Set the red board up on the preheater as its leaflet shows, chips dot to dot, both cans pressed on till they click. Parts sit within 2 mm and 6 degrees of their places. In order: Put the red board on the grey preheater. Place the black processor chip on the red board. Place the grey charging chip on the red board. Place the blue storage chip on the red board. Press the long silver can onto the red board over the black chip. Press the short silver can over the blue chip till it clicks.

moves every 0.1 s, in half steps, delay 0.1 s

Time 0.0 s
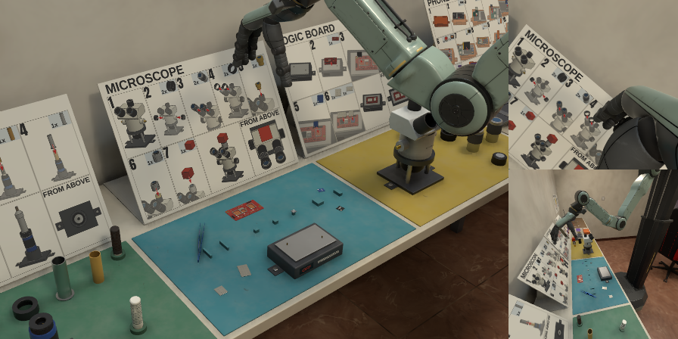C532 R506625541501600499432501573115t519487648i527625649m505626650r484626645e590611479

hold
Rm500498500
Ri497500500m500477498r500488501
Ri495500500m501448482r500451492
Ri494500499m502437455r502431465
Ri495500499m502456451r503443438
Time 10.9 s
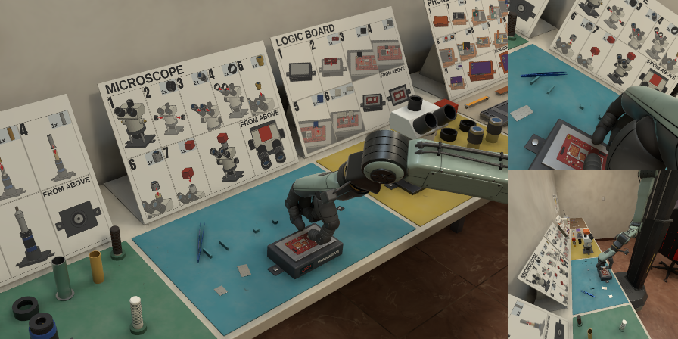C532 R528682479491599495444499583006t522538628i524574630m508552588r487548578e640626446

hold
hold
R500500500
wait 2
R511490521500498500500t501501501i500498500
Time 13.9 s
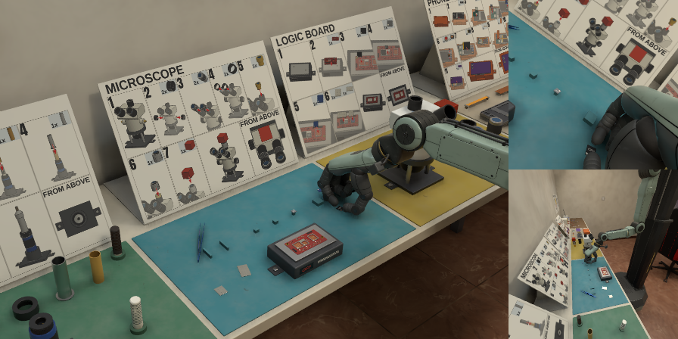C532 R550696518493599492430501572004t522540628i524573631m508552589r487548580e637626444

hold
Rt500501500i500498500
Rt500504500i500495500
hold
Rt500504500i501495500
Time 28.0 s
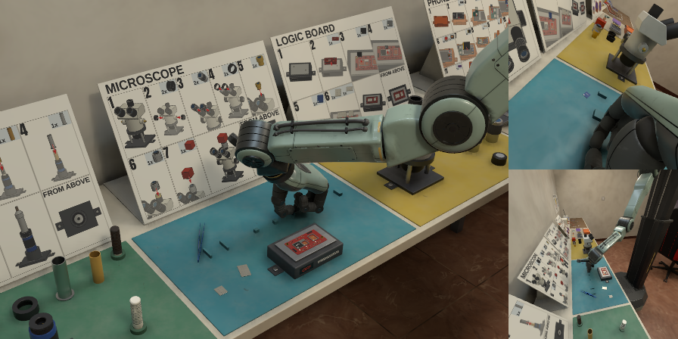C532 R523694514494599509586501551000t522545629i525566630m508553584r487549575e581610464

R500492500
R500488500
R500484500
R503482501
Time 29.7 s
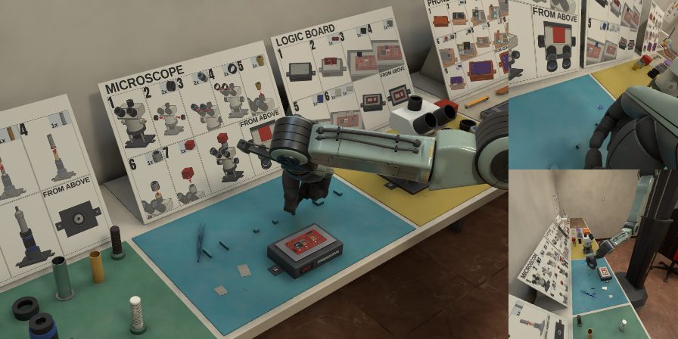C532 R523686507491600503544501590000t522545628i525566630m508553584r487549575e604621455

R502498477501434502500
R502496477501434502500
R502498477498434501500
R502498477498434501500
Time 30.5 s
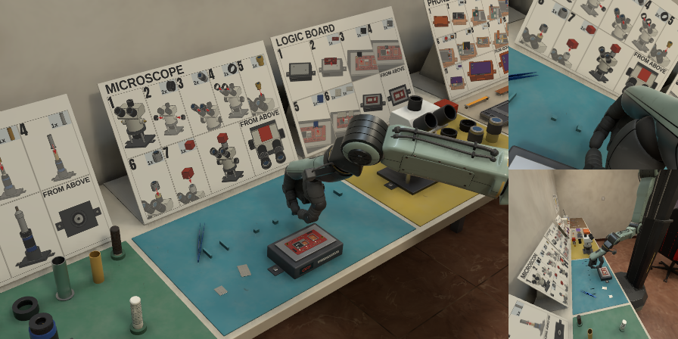C532 R525684495493600494444501583000t522545628i525566630m508553584r487549575e633626447

R501498483498448501500
R501498483498448501500
R501498483498448501500
R501498483498446501500
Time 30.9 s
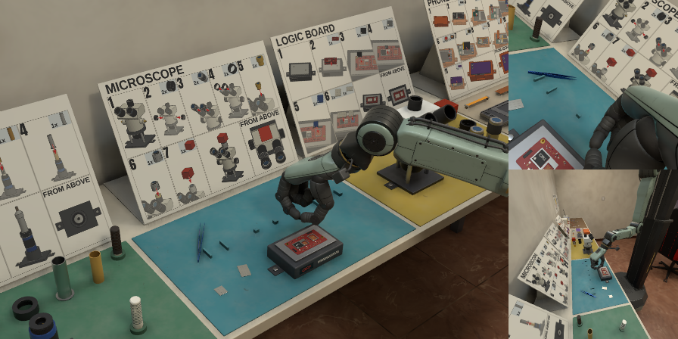C532 R527684490495600491416501554000t522545628i525566630m508553584r487549575e635626447

R500496481498446501500
R502498480500444500500
R501498478499440498500
R501498478497438499500
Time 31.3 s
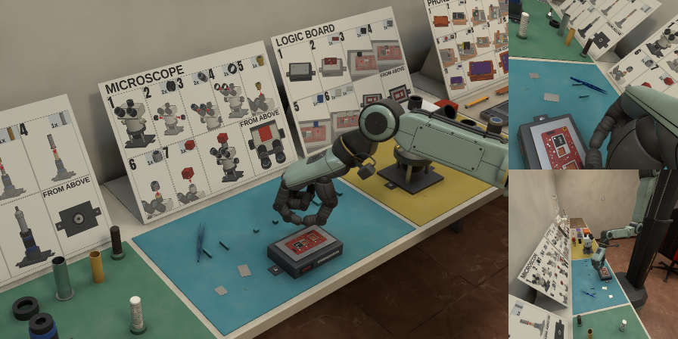C532 R528683486499600491401501514000t522545628i525566630m508553584r487549575e631626449

R501500478497436499500
R500502477497438499500
R501502478497442499500
R500506481499452498500
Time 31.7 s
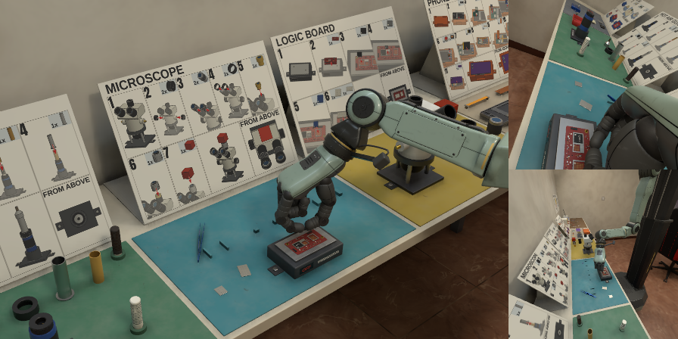C532 R528683482503600491404500472000t522545628i525566630m508553584r487549575e624625454

R499512484499468498500
R500516488499484498500
R501510494499494498500
R501504497
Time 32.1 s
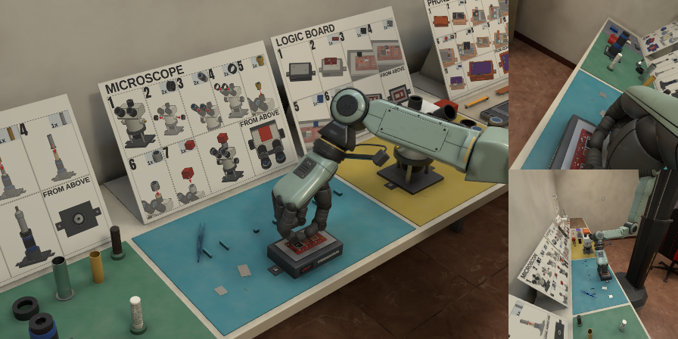C532 R529686479506600492415501448000t522545628i525566630m508553584r487549575e619624457

R501502497
hold
hold
hold
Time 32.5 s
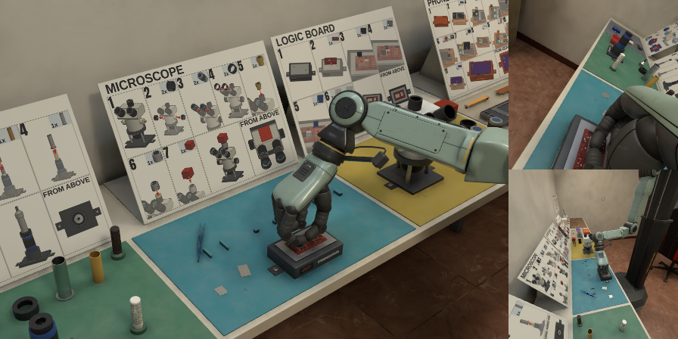C532 R529686479506599492415501448000t522545628i525566630m508553584r487549575e619624457

R500502500
R501502497
R501502497
R500502500
R500502500
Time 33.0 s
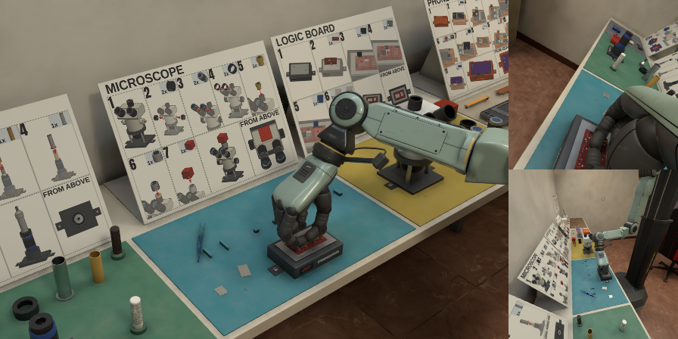C532 R529687478506599492415501448000t522545628i525566630m508553584r487549575e619624457

hold
hold
Rt500501500i500499500
Rt499500500i500499500
Rt500499500i500501500
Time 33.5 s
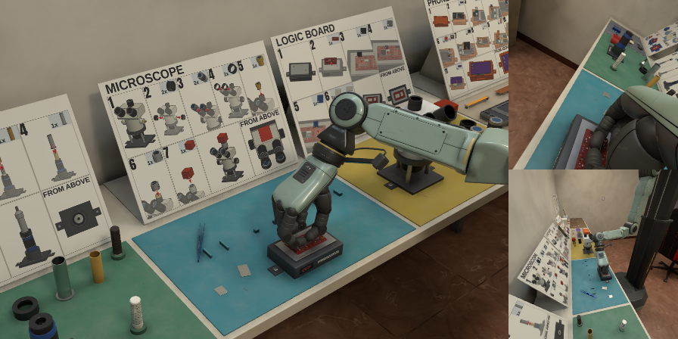C532 R529687478506599492415501448000t522545629i525566631m508553584r487549575e619624457

hold
Rt501498500i500502500
Rt500498500
Rt500499500i500503500m500500502r500499502
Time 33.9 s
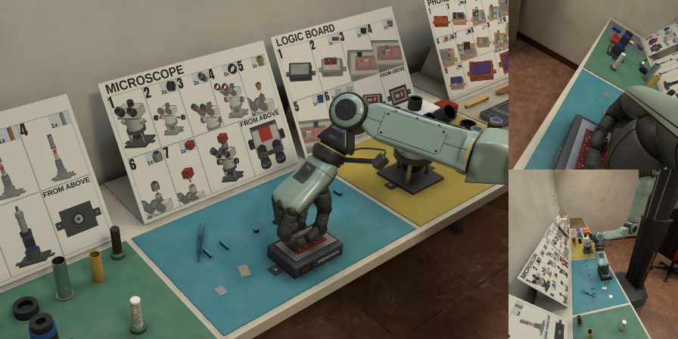C532 R529687478506599492415501448000t522543629i525567631m508553584r487549575e619624457

Rm500500503r500499503
R500498500m500500504r500500504
R500494500
R499488503t500498500i499503500m500500502
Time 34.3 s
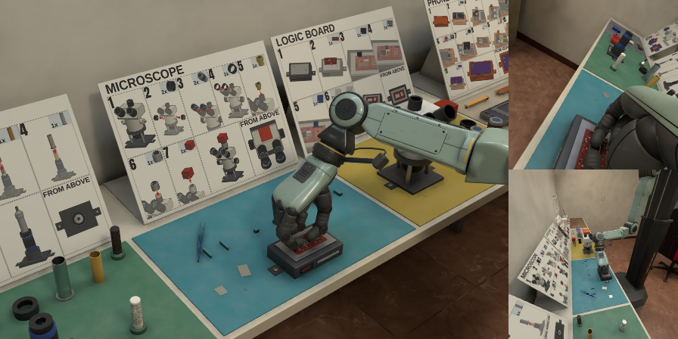C532 R529687478506599492415501448000t522543629i525570631m508552588r487549579e619624457

R498482504r500500501
R495478508t500498500
R494480509
R495484508
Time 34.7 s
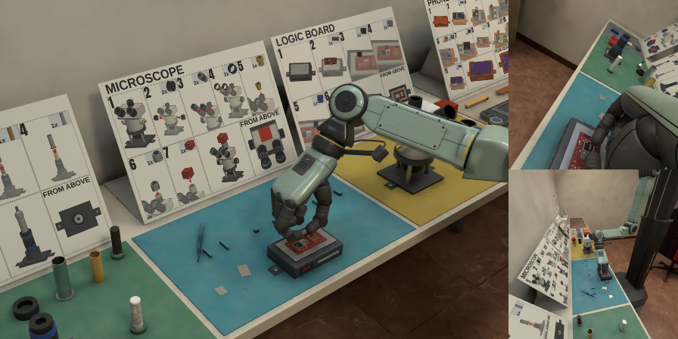C532 R528682480506599492415501448002t522541629i524572631m508552589r487549580e618624458

R498492504
hold
R500500500
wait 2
R505490516500512500500
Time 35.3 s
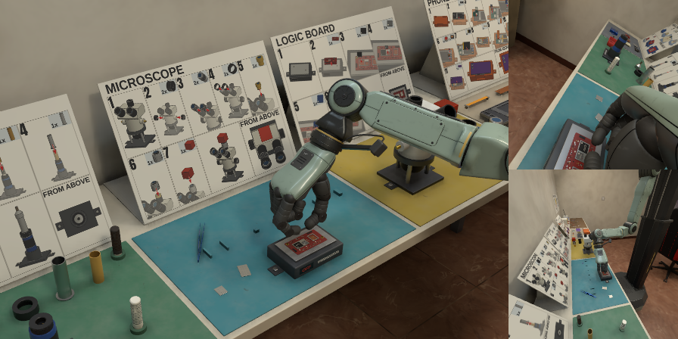C532 R528681480506599492415501448002t522541629i524572631m508552589r487549580e617624458

R510484534500526500500
R515490547500540500500
R516498556500552500500
R517504560500560500500
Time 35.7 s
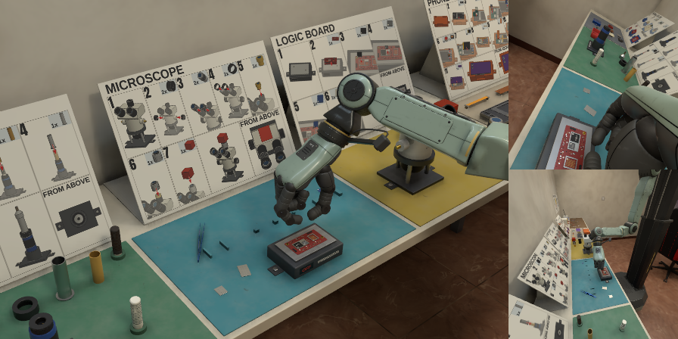C532 R530679488504599490405501469002t522541629i524572631m508552589r487549580e623625456

R519508564500564500500
R520508565502566499500
R520506565503566501500
R520508565503566501500
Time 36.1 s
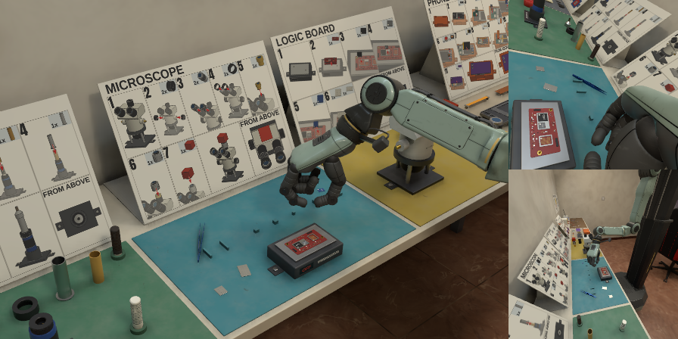C532 R533680501499599488402502518002t522541629i524572631m508552589r487549580e629626451

R520508565502566499500
R519508564502564499500
R519510564503564501500
R519510564503564498500
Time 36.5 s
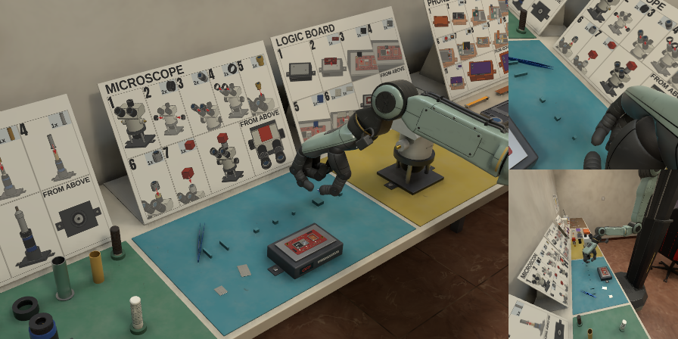C532 R537682516494599490422502563002t522541629i524572631m508552589r487549580e631626450

R516508563503564498500
R514508560502560499500
R515512554502556499500
R514516545503546498500
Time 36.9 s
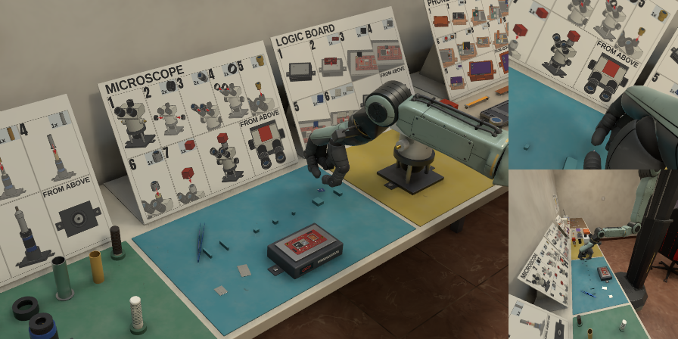C532 R540684528491599493454502589002t522541629i524572631m508552589r487549580e629626452

R510520534503532498500
R506516520502516499500
hold
R501500502
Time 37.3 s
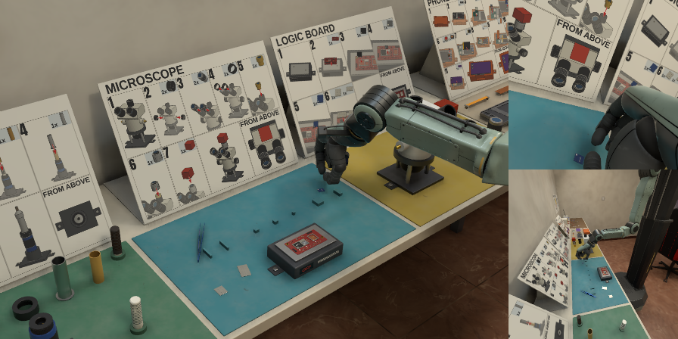C532 R542687536490599496478502597002t522541629i524572631m508552589r487549580e625625455

R500500500
hold
hold
R497514499
R494528499
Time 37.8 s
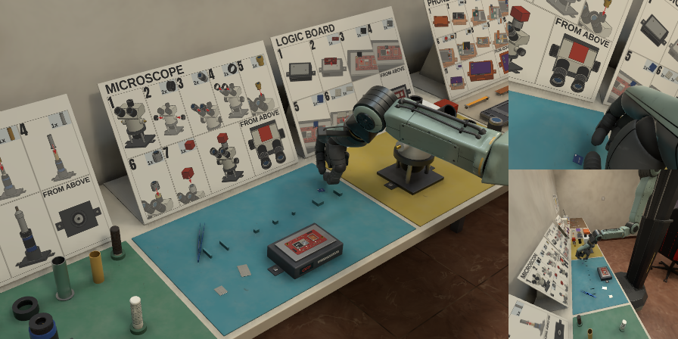C532 R541689536490599497478501598002t522541629i524572631m508552589r487549580e625625455

R493530497500498500500
R496524498
R497520499
R500516500
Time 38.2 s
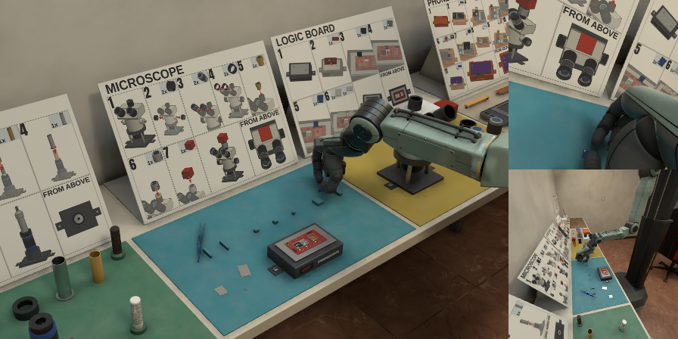C532 R540694536490599496477501597002t522541629i524572631m508552589r487549580e624625456

R500512500
R500510500
hold
hold
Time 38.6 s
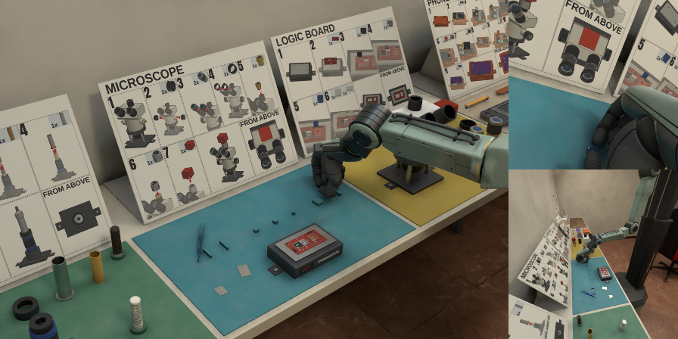C532 R540696536490599497477501597002t522541628i524572630m508552589r487549580e624625456

Rt500502500i500499500
Rt500505500i501495500
hold
Rt500504500i500495500
Rt500500499i500499499
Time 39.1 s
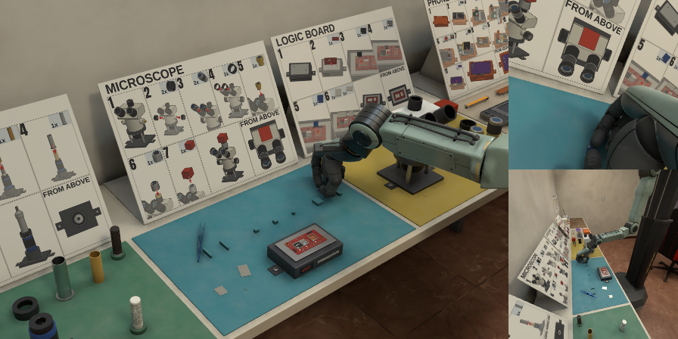C532 R540696536490599497477501597000t522544629i525569631m508552589r487549580e624625456

Rm500500498r500500498
Rm500500497r500500496
Rt500502500i500498500m500500496
R502496499m500500497r500500497
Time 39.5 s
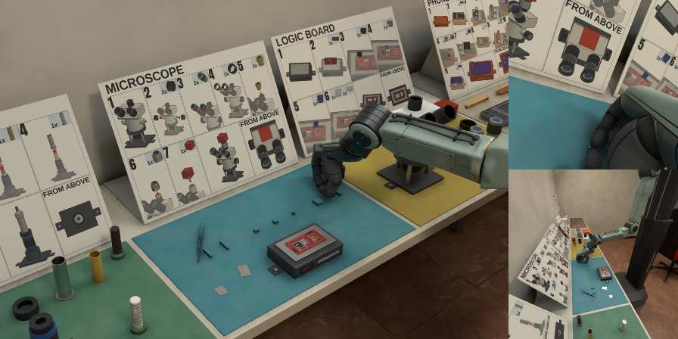C532 R540696536490599497477501597000t522543628i524569630m508553586r487549576e624625456

R502492499
R500488500
R500484500
R500478500
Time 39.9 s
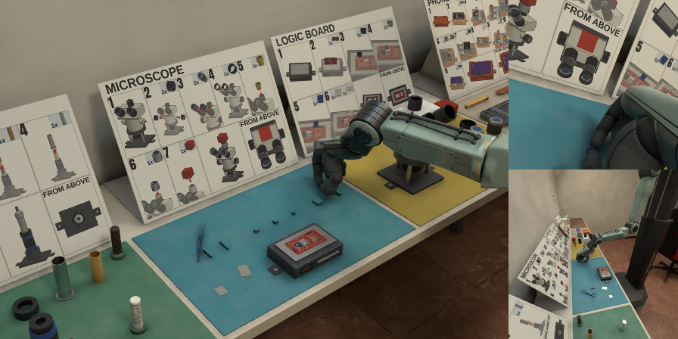C532 R541694536490599496477501597000t522544629i524569631m508553585r487549575e624625455

R500476500
R500486500
hold
hold
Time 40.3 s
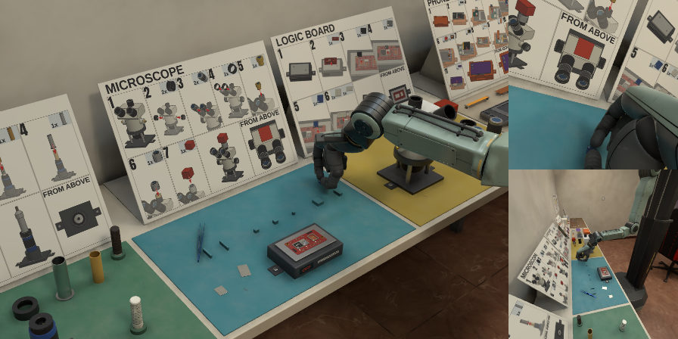C532 R541691536490599497477501597000t522544629i524569631m508553585r487549575e624625455

R500500500
R499498498500496500500
R498490485500486500500
R494482471500472500500
R491482459500456500500
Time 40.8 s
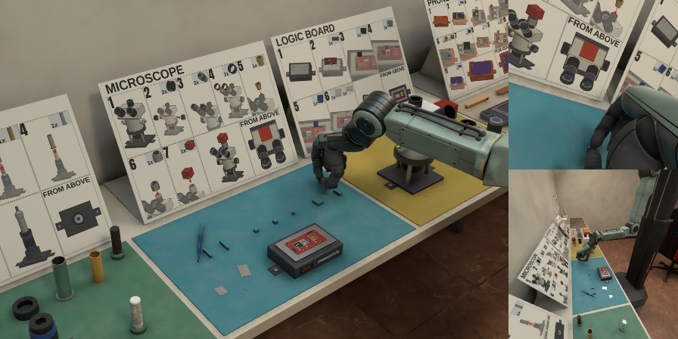C532 R540689532491599496466501594000t522544629i524569631m508553585r487549575e626625453

R490488450500446500500
R490492447500442500500
R490494447498442501500
R489494445498442501500
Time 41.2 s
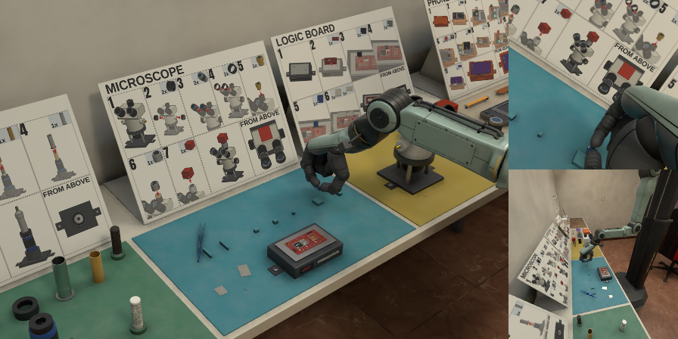C532 R538686520494600493430501572000t522544629i524569631m508553585r487549575e631626450

R489494445498440501500
R490492443498436501500
R489492441498434501500
R489494436497434499500
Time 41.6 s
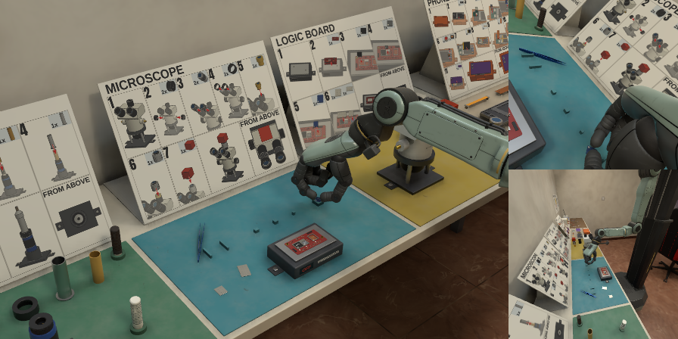C532 R537685508498600491405501531000t522544629i524569631m508553585r487549575e630626450

R487494437497434499500
R487492437496432500500
R487494435496432500500
R488496439497436499500
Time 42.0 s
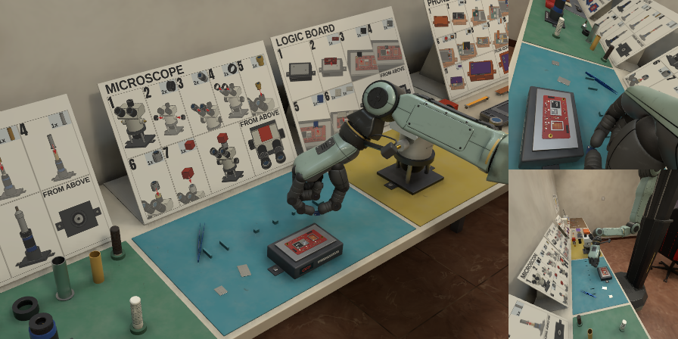C532 R535683494503600491402501481000t522544629i524569631m508553585r487549575e625625455

R489500445497442499500
R491504456497454499500
R494512468497472499500
R496514479497486499500
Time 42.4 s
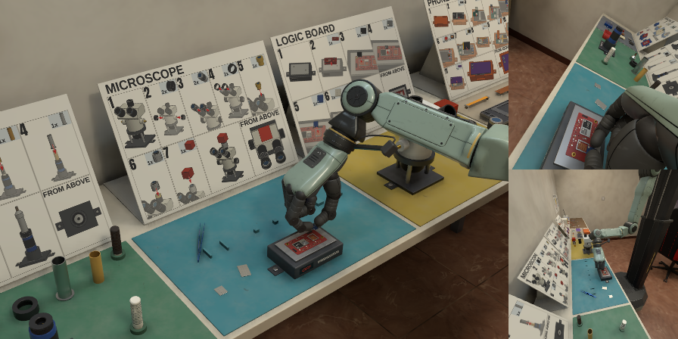C532 R533684485506600492413501450000t522544629i524569631m508553585r487549575e621625458

R498508489500494500500
R500504496
hold
R499502498
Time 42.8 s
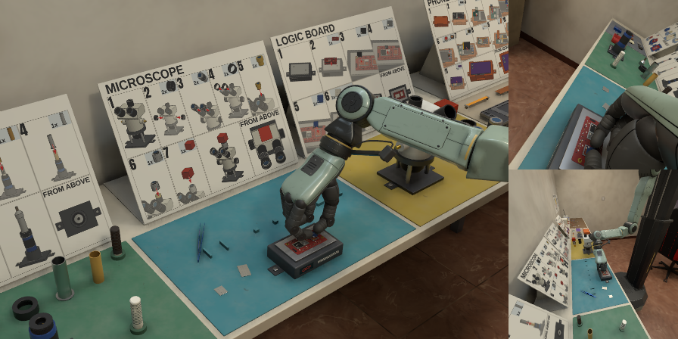C532 R533686483506599492416501446000t522544629i524569631m508553585r487549575e620624458

hold
R500500500
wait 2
R500502500
hold
R500502500
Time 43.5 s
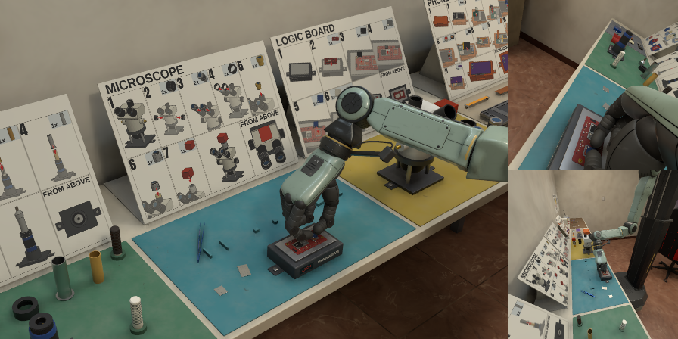C532 R533687483506599492416501447000t522544629i524569631m508553585r487549575e620624458

R500502500
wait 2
Rm500500499
Rt500501500i500499500
Rt500499500i500501500m500500501
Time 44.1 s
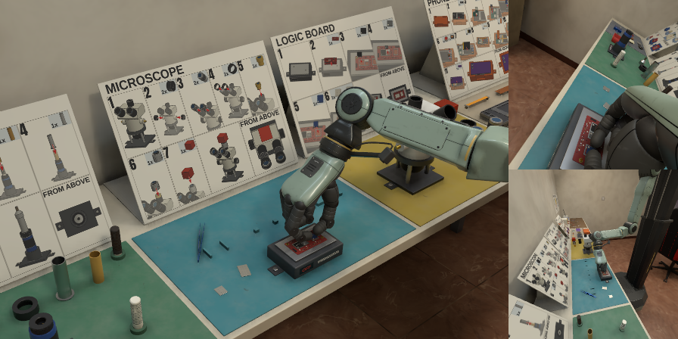C532 R533687483506599492416501446000t522544629i524569631m508553584r487549575e619624458

Rm500500501
Rt500498500i500502500
Ri500502500m500500502r500500502
Rm500500503r500500503
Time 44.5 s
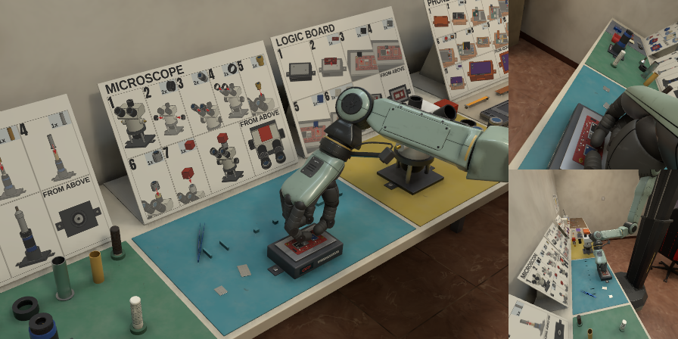C532 R533687483506599492416501446001t522542629i524571631m508553585r487549575e620624458

R500496500m499500504r500500504
R500492500
R498484501
R498480504
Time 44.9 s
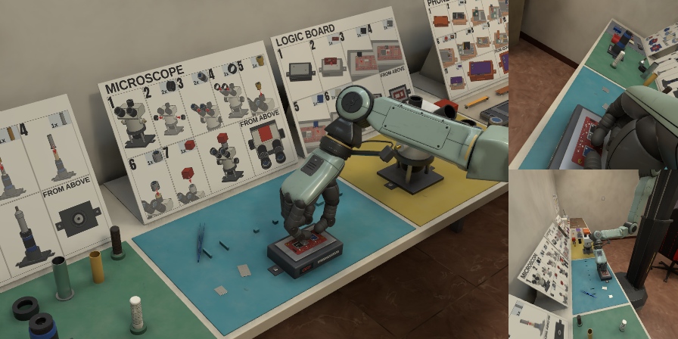C532 R533686483506599492416501446001t522542629i524572631m508552589r487549579e620624458

R495480508
R494482509
R494486506
R498494504
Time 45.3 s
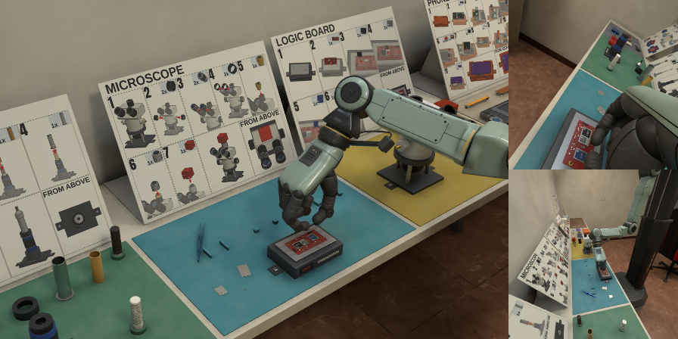C532 R532681485506599492416501447001t522542629i524572631m508552589r487549579e618624459

hold
hold
R510504494t500502500i500498500
R519510488t500506500i500494500
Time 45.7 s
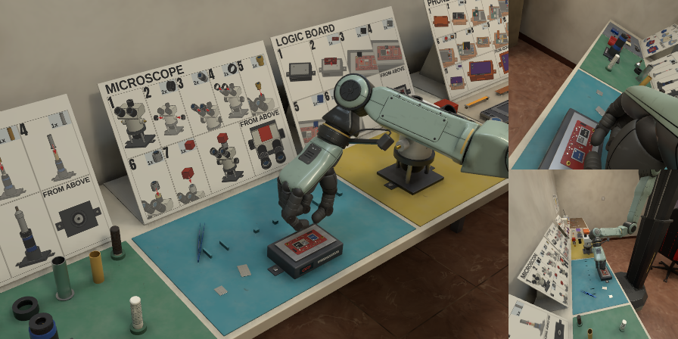C532 R532681484506599492416501446001t522542629i524571631m508552589r487549579e619624459

R519512488
R515512490t501504499i501494499
R515514490t501504499i501495499
R515516493t500500499i500498499
